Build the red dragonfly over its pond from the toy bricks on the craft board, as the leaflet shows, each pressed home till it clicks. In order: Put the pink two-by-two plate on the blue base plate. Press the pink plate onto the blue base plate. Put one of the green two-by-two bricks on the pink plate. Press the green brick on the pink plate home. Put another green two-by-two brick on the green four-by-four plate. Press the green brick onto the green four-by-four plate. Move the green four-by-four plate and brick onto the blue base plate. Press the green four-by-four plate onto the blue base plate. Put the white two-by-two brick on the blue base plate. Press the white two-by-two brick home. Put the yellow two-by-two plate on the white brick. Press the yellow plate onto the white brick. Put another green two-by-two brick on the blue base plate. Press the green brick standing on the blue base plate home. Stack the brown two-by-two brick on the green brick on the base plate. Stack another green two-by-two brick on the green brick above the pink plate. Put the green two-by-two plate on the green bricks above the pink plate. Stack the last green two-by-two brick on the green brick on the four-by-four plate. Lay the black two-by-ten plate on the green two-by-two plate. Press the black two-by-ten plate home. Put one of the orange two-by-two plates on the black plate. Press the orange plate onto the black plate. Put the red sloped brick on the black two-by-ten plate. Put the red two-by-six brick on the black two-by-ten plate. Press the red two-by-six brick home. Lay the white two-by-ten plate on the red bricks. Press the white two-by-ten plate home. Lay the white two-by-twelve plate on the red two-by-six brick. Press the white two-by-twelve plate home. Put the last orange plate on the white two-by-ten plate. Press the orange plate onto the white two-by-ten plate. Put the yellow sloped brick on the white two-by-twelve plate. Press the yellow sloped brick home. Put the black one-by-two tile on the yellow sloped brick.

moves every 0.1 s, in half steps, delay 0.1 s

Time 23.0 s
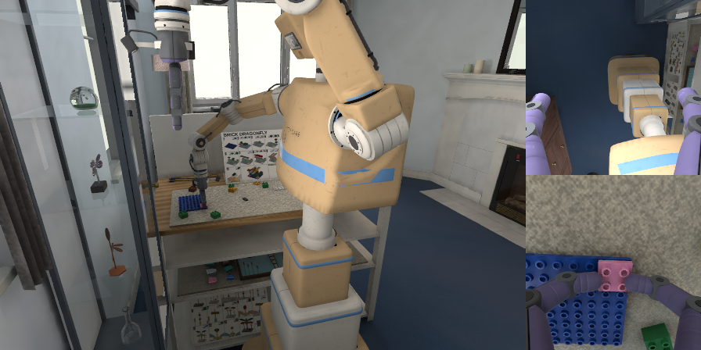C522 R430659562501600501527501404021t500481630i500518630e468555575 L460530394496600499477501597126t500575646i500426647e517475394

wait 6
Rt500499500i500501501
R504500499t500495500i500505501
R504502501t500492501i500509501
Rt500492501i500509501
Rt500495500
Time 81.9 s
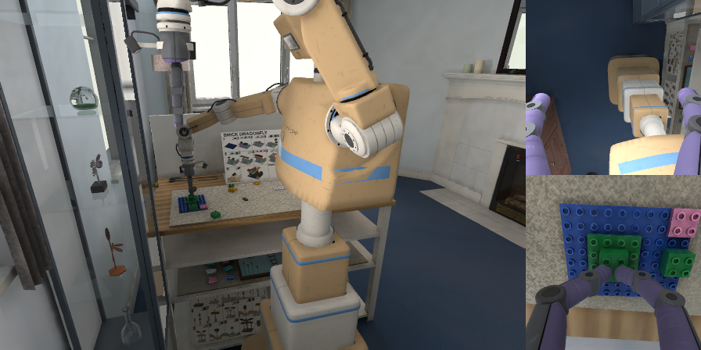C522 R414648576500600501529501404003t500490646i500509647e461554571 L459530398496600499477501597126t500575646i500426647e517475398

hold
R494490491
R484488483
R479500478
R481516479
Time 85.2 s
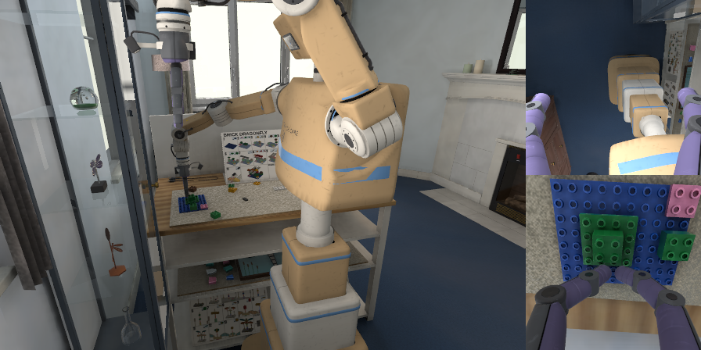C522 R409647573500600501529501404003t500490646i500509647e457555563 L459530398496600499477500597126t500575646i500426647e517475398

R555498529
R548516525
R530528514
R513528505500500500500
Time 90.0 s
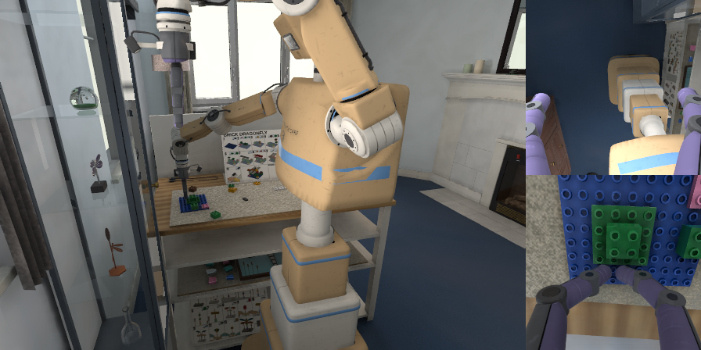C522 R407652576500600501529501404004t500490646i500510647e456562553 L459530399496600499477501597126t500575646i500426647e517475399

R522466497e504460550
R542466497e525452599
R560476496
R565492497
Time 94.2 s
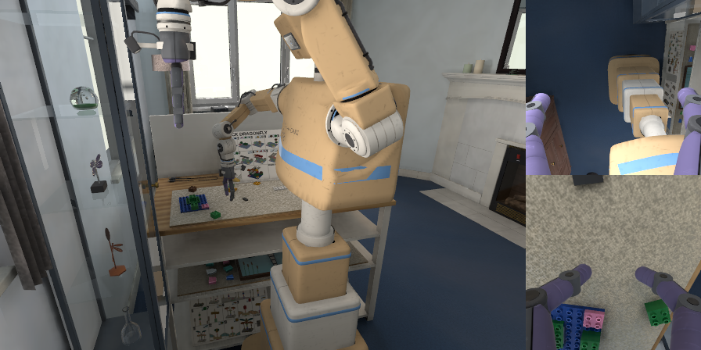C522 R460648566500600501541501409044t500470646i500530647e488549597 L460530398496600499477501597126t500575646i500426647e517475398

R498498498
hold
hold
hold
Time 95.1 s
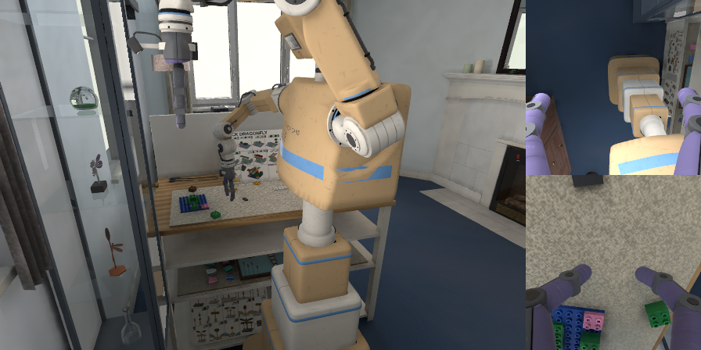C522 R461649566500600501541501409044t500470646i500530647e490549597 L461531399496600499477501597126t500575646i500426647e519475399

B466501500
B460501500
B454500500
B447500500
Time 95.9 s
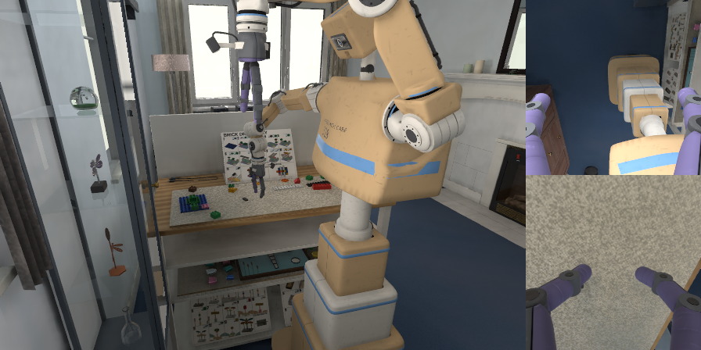C522 R497649574500600501541501409044t500470646i500530647e525549605 L498530407496600498477501597126t500575646i500426647e555475407

B427501500
B425501500
B425501500
B423501501
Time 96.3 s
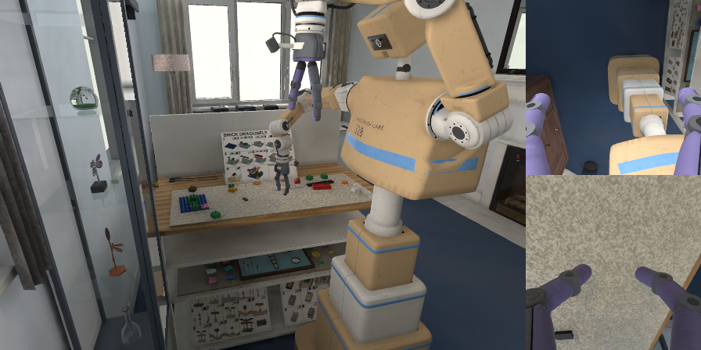C522 R526649581500600501541501409044t500470646i500530647e554549612 L527530413496600498477501597126t500575646i500426647e584475413

B422501501
B424501500
B427501500
B427501500
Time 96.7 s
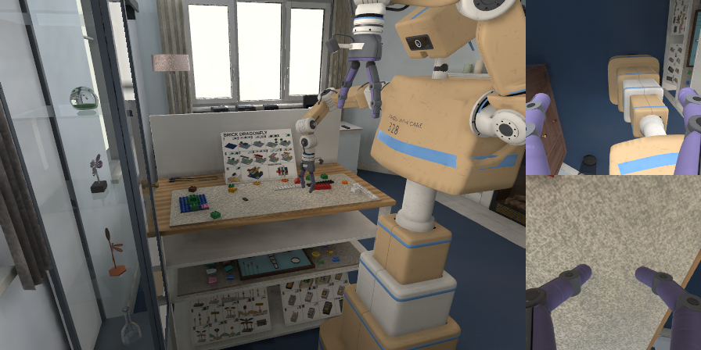C522 R557649588500600501541501409044t500470646i500530647e585549619 L558530420496600498477500597126t500575646i500426647e615475420

B432500500
B436500500
B440501501
B442501501
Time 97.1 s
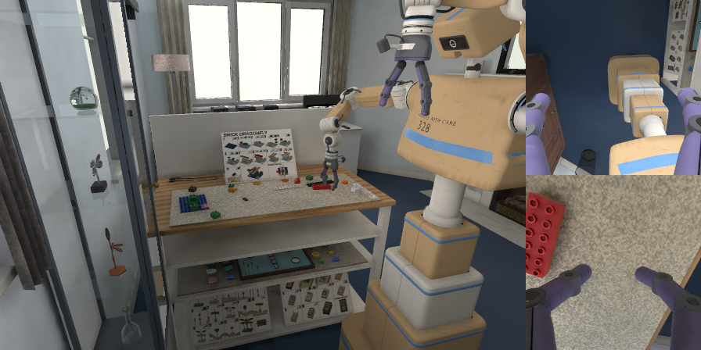C522 R584649594500600501541501409044t500470646i500530647e612549625 L586530427496600499477500597126t500575646i500426647e642475427

B448501500
B455501500
B461500500
B467500500
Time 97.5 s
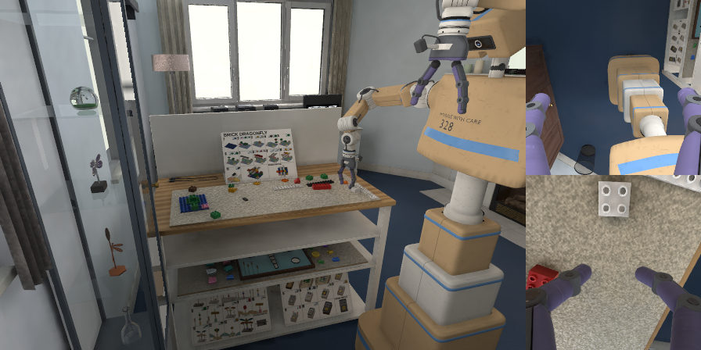C522 R606649599500600501542501409044t500470646i500530647e634549630 L608530431496600499476500597126t500575646i500426647e664475431

B474500500
B481501500
B488500500
hold
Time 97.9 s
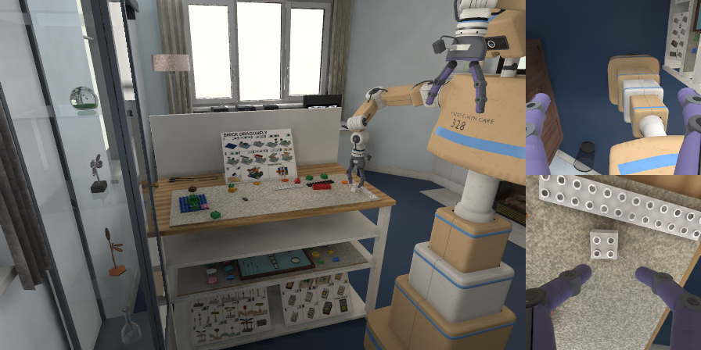C522 R617649601500600501542501409044t500470646i500530647e645549632 L618530434496600498476501597126t500575646i500426647e675475434

hold
hold
hold
hold
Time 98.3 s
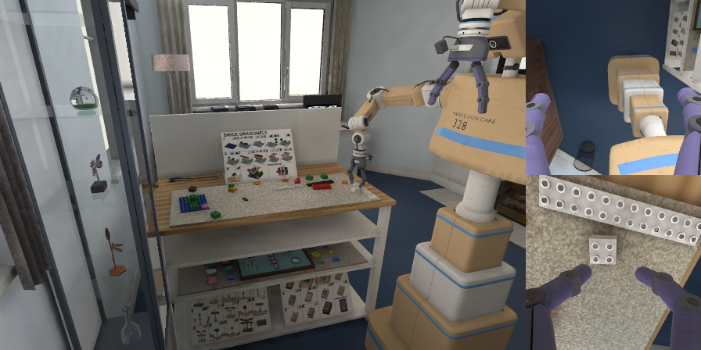C522 R618649602500600501542501409044t500470646i500530647e646549633 L619531434496600499476501597126t500575646i500426647e676475435

R508506511
R510516520
R510528520
R507532513498500502500
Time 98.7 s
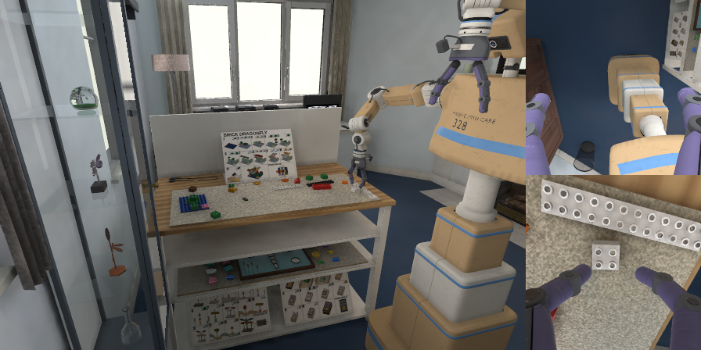C522 R619651604500600502542501409044t500470646i500530647e647549633 L619530434496600499476500597126t500575646i500426647e676475434

R505528505
R504520501
R504510499
R502502500
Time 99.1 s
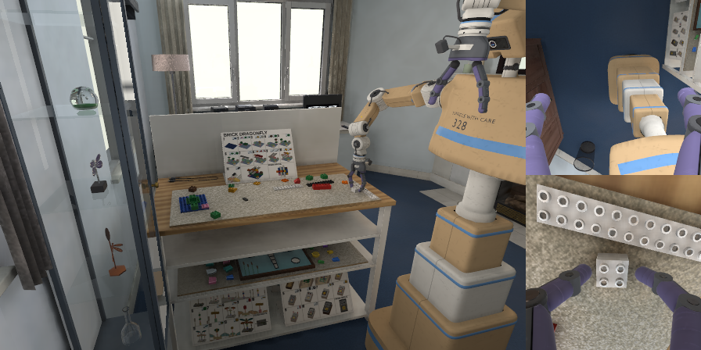C522 R619657606499600501542501409044t500470646i500530647e647551633 L619530434496600499476501597126t500575646i500426647e676475434

hold
Rt500507500i500494500
Rt500513500i500487500
Rt500513500
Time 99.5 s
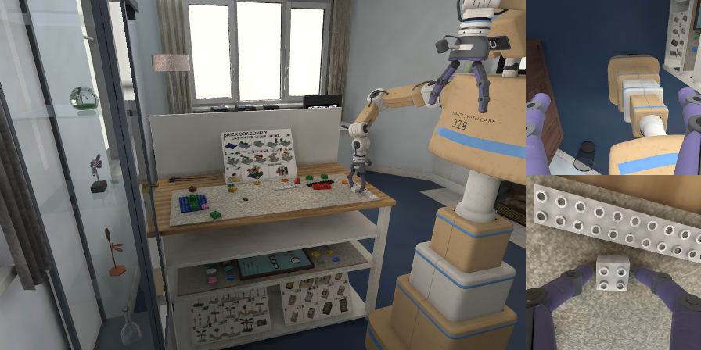C522 R619658606499600501542501409038t500473646i500528647e647551633 L619530434496600499476501597126t500575646i500426647e676475434

Rt500506500i500488500
Rt500507499i500493499
Rt500504498i500496498
R502496500t500509497i500489496
R498480500t500512496i500483494
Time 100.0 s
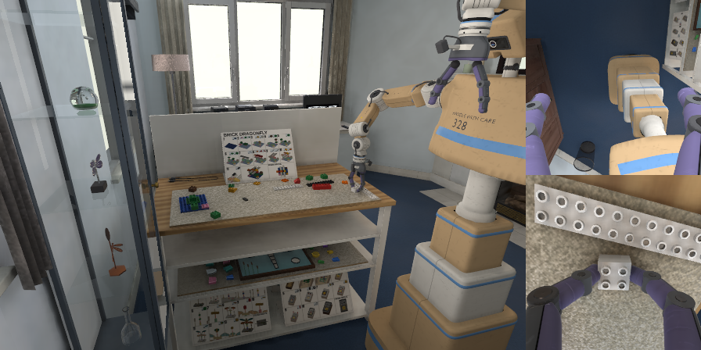C522 R619658606499600501542501409022t500482647i500520648e647551633 L619530434496600499476501597126t500575646i500426647e676475434

R489466506t500512496i500482493
R472464522500504500500
R453472538500506500500
R433478551500508500500
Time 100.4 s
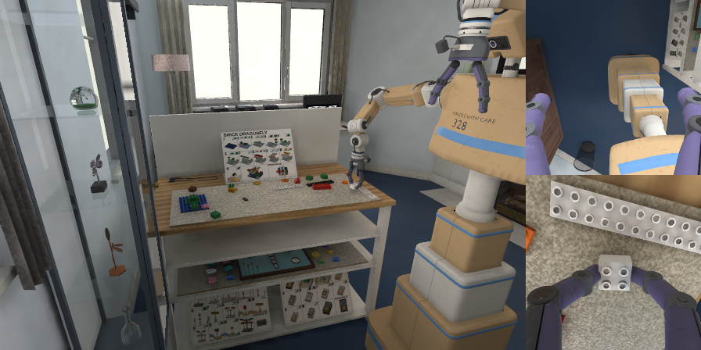C522 R616653608499600501541501409022t500482647i500520647e648549634 L619530434496600499476501597126t500575646i500426647e676475434

R424484557502508500500
R419486562502510500500
R422488559500510500500
R429486554500508502500
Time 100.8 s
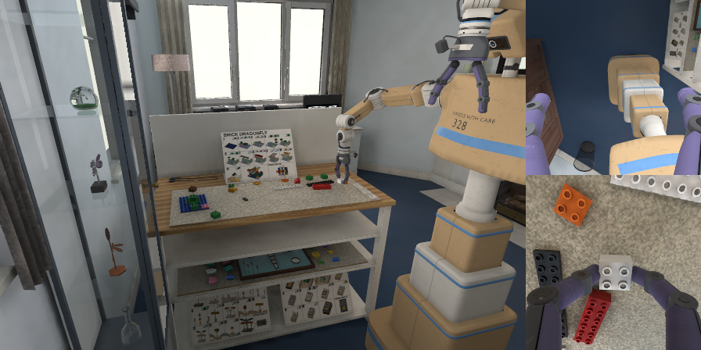C522 R601650620500600501535501406024t500481647i500522647e643550631 L619530434496600498476501597126t500575646i500426647e676475434

R440488545502506502500
R454490536502506502500
R465492526502506502500
R482494514
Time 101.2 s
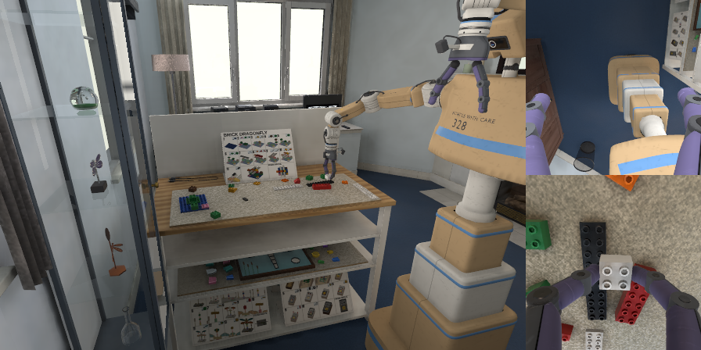C522 R588648630500600500530500405026t500481647i500523648e634552624 L619530434496600498476501597126t500575646i500426647e677475434

R495496505
hold
hold
hold
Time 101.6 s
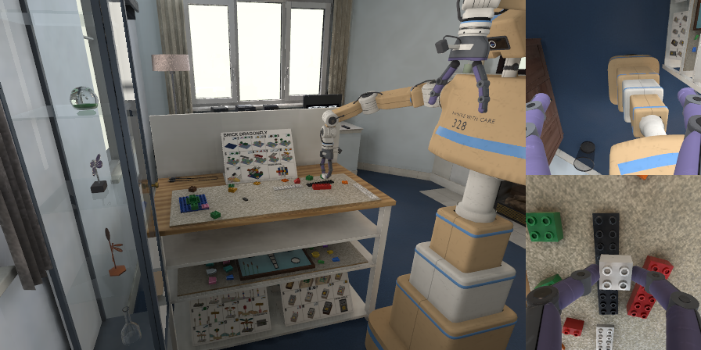C522 R585648632499600501529501404026t500481647i500523648e632553621 L619530434496600499476501597126t500575646i500426647e677475434

hold
hold
R505494497
hold
hold
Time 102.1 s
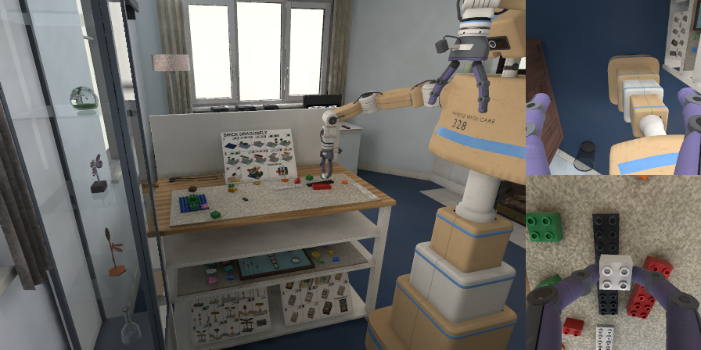C522 R585648632499600501529501404026t500481647i500523648e632553622 L619530434496600499476501597126t500575646i500426647e677475434

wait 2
B502500500
B506500500
B509500500
B512500500
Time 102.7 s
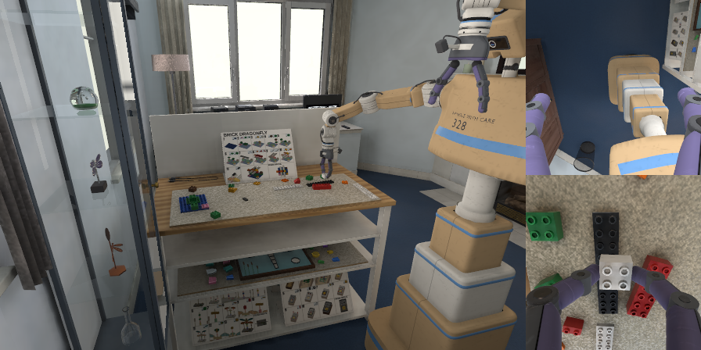C522 R585648632499600501529501404026t500481647i500523648e631553621 L619530434496600498476501597126t500575646i500426647e675475434

B515500500
B518500500
B521500500
B524500500
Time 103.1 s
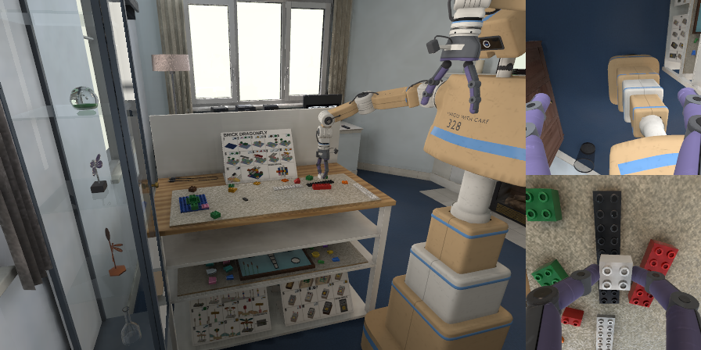C522 R579648630499600501529501404026t500481647i500523648e625553620 L613530433496600499476501597126t500575646i500426647e670475433

B527500500
B529500500
B532500500
B534500500
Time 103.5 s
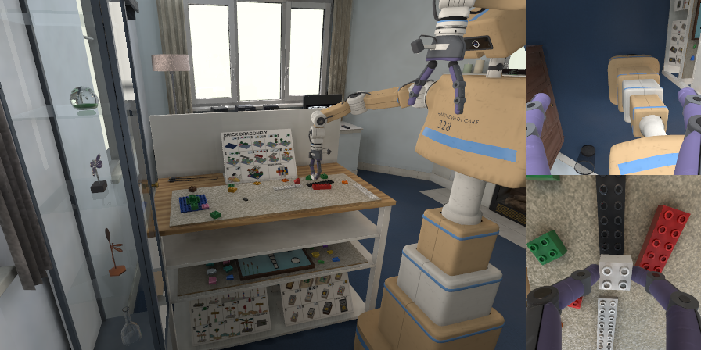C522 R568648628499600501529501404026t500481647i500523648e615553617 L602530430496600499476501597126t500575646i500426647e659475430

B536500500
B539499500
B541499500
B543500500
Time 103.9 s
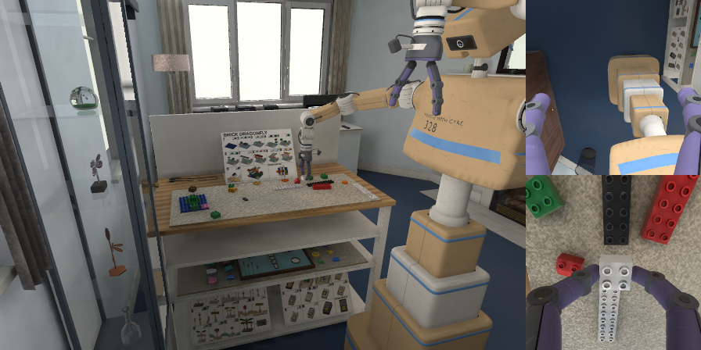C522 R554648624499600501529501404026t500481647i500523648e600553614 L588530427496600499476500597126t500575646i500426647e645475427

B544500500
B545500501
B547500501
B549500500
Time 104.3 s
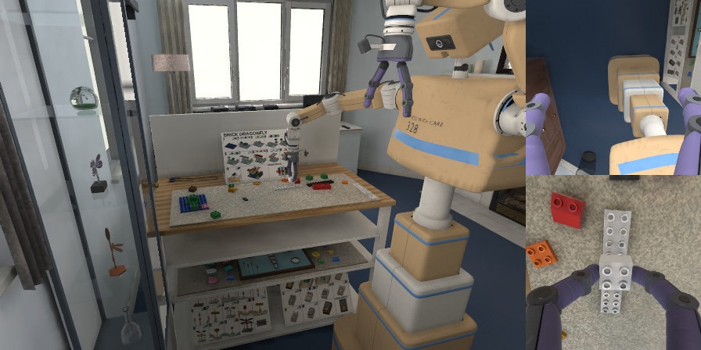C522 R536648620499600501529501404026t500481647i500523648e582553610 L570530422496600499476501597126t500575646i500426647e627475422

B550500500
B550500500
B550500500
B551499500
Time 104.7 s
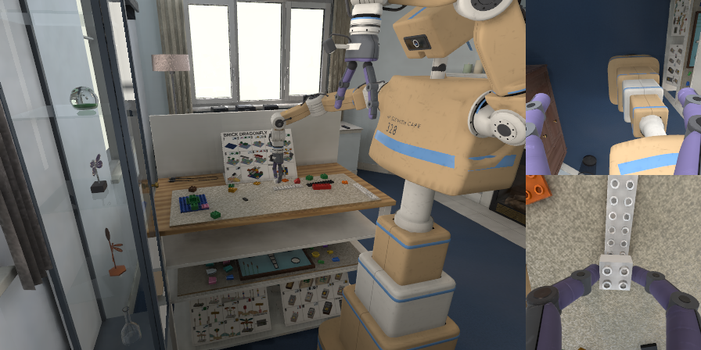C522 R516648615499600501529501404026t500481647i500523648e562553605 L550531418496600499476501597126t500575646i500426647e607475418

B551499500
B550500500
B550500500
B549500500
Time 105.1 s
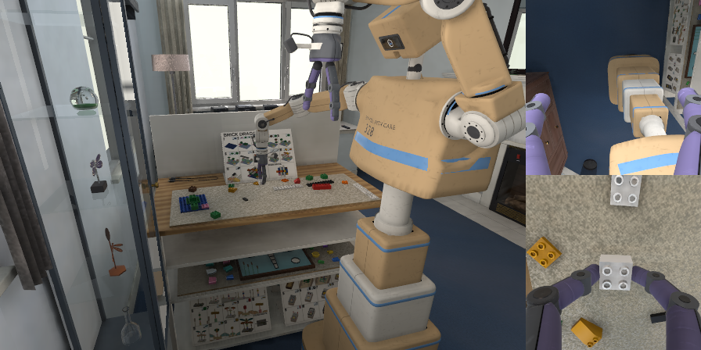C522 R495648610499600501529501404026t500481647i500523648e542553600 L529530413496600498476501597126t500575646i500426647e587475413

B549500500
B549500500
B548500500
B546500500
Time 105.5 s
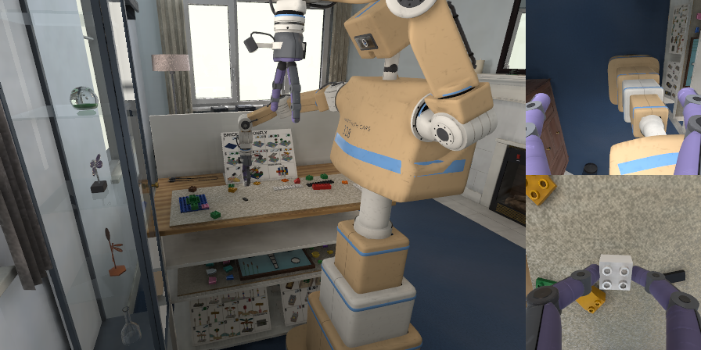C522 R476648606499600501529501404026t500481647i500523648e522553596 L510530408496600499476500597126t500575646i500426647e567475408

B544500500
L508498498 B543500501
B542499501
B539499500
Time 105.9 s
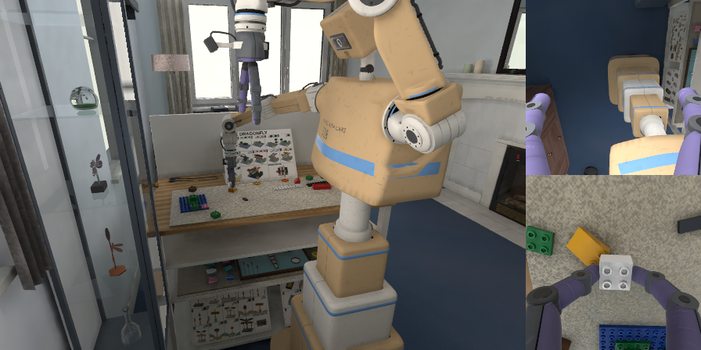C522 R457648601499600501529501404026t500481647i500523648e504553591 L492530404496600498476501597126t500575646i500426647e549475403

B537500500
B534500500
B532500500
B530500500
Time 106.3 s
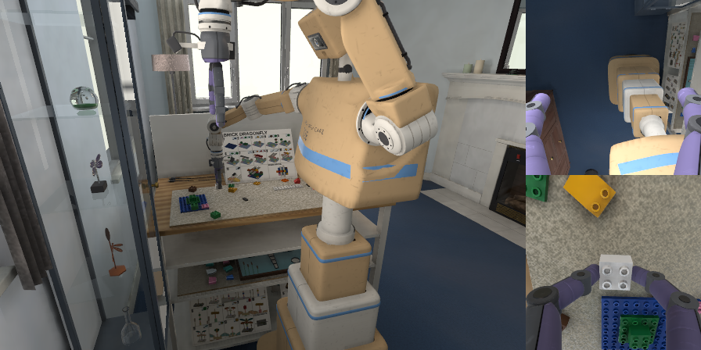C522 R442648597499600501529501404026t500481647i500523648e489553588 L476530400496600498476501597126t500575646i500426647e534475400

B528500500
Rt500514495i500480494 B524500500
B521500500
B519500500
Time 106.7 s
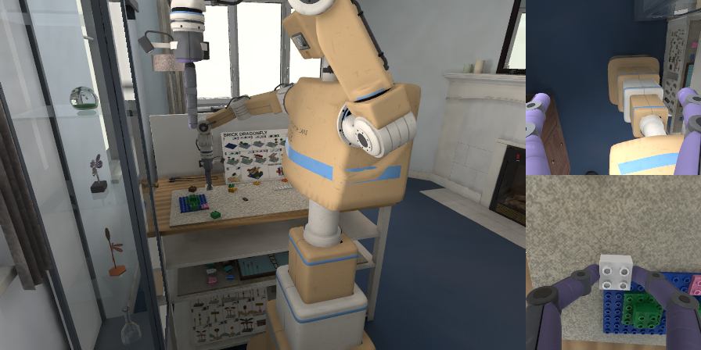C522 R431648595499600501529501404026t500481647i500523648e478553585 L465531397496600499476501597126t500575646i500426647e523475397

B516500500
B512500500
B509500500
B506500500
